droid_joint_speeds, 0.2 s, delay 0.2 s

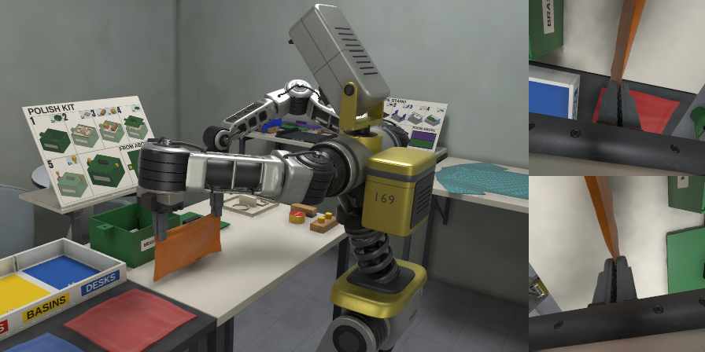R joints 112 -3 -116 82 -62 68 -16, 415 68 127, 0 0 -100, 100 0 0, 4. L joints 108 62 -111 110 -84 83 -44, 411 286 127, -1 0 -100, -100 0 1, 2. Torso joints 428. Base. Camera -426 1092 610, 54 -80 -27, -82 -57 4

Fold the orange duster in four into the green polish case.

[0.00, 0.00, 0.00, 0.00, 0.00, 0.00, 0.00, 0.94, 0.00, -0.01, 0.01, -0.01, 0.01, 0.01, 0.00, 1.00, 0.000, 0.000, 0.000, 0.00]
